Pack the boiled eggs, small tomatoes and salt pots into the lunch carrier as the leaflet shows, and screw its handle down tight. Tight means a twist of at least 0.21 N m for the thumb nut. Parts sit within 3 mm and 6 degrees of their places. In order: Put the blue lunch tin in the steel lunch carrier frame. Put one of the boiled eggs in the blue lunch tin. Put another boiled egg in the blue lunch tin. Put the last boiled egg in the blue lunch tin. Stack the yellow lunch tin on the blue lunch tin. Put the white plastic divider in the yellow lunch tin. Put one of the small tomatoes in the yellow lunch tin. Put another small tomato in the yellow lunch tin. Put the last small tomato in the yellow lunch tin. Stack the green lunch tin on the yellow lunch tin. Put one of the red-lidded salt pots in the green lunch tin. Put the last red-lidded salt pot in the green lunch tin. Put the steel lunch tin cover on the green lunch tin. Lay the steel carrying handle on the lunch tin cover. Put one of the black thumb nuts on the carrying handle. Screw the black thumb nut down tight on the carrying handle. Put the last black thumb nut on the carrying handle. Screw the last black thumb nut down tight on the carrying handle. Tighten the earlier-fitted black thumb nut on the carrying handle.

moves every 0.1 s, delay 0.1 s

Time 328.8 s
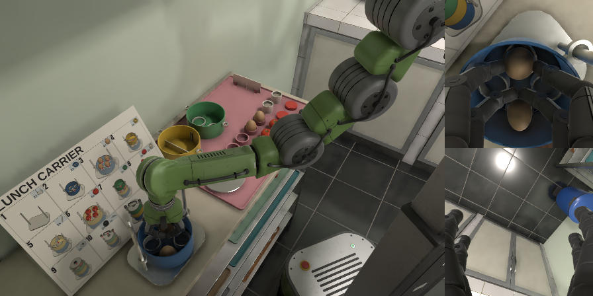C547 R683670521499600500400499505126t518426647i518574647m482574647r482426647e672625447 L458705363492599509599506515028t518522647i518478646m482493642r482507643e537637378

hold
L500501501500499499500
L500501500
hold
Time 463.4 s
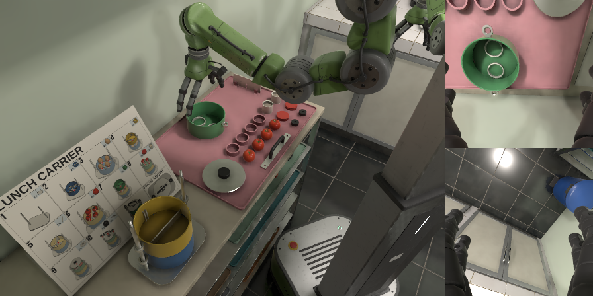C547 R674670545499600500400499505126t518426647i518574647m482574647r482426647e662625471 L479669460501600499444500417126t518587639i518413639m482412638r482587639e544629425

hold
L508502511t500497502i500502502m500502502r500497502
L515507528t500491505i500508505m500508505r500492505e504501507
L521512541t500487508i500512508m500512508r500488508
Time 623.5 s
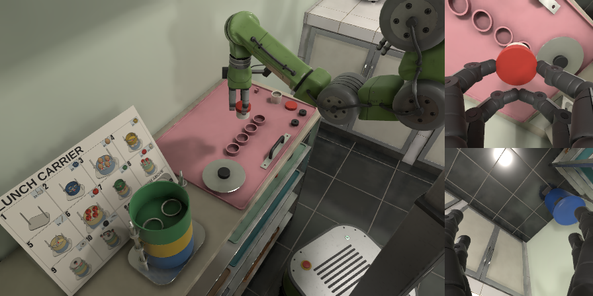C547 R664670537499600500401499488126t518426647i518574647m482574647r482426647e665625462 L506668447499600502505502400042t518526646i518468646m482495641r482506640e566625401

L475482450498483499500
L475482450498484499500
L475482451498484498500
L475483451498484498500
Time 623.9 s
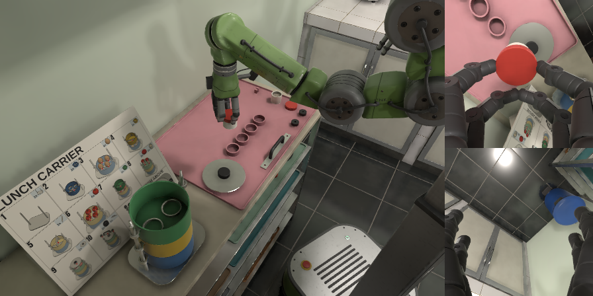C547 R664670537499600500401499488126t518426647i518574647m482574647r482426647e665625462 L496661427500600500527500404042t518526646i518468646m482495641r482506640e564621397

L475483450499484499500
L476483450500484501500
L477482449500484503500
L476482450499485502500
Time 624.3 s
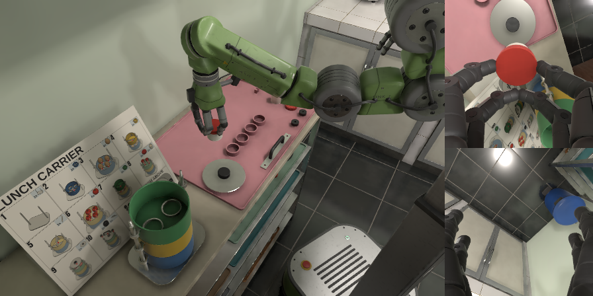C547 R664670537499600500401499488126t518426647i518574647m482574647r482426647e665625462 L485654407501600501549500413042t518526646i518468646m482495641r482506640e558616393

L475482450499485501500
L475482450499484501500
L476483450499484501500
L475483451499484501500
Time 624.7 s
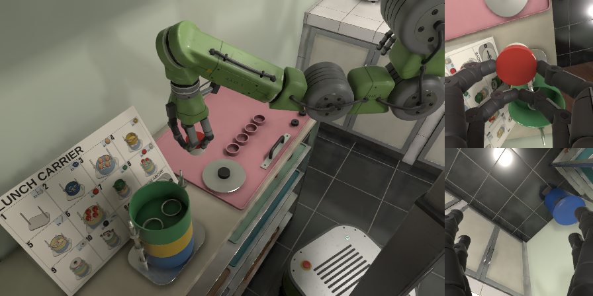C547 R664670537499600500401499488126t518426647i518574647m482574647r482426647e665625462 L475647386500600500567500426042t518526646i518468646m482495641r482506640e549611388

L476485452499484501500
L478494455499484501500
L481507461500485501500
L487522472500491501500
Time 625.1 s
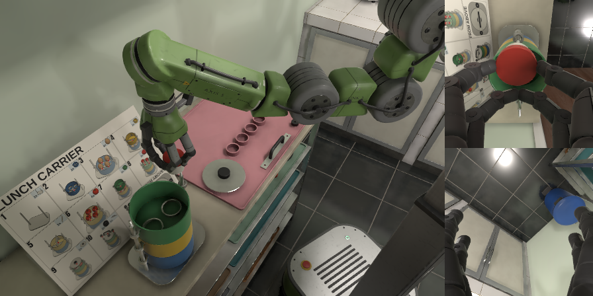C547 R664670537499600500401499488126t518426647i518574647m482574647r482426647e665625462 L465644367500600500582500443042t518526646i518468646m482495641r482506640e538606381

L492531483
L497530492
L500522498499500501500
L502512501
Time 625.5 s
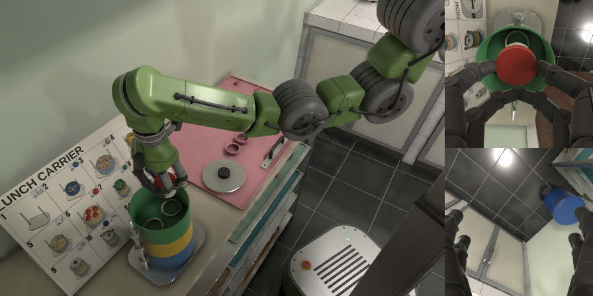C547 R664670537499600500401499488126t518426647i518574647m482574647r482426647e665625462 L462655360500600500585500447042t518526646i518468646m482495641r482506640e534613377

hold
L502500500500500501500
hold
hold
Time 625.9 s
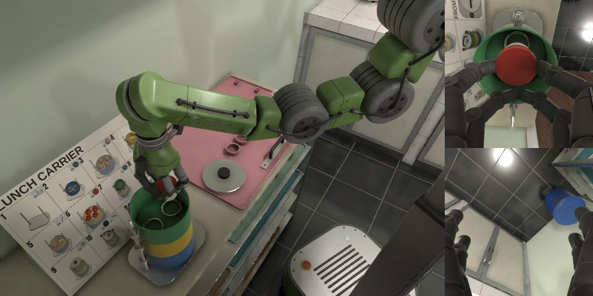C547 R664670537499600500401499488126t518426647i518574647m482574647r482426647e665625462 L462657360499600499585500447042t518526646i518468646m482495641r482506640e535616377

hold
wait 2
L502498501
hold
hold
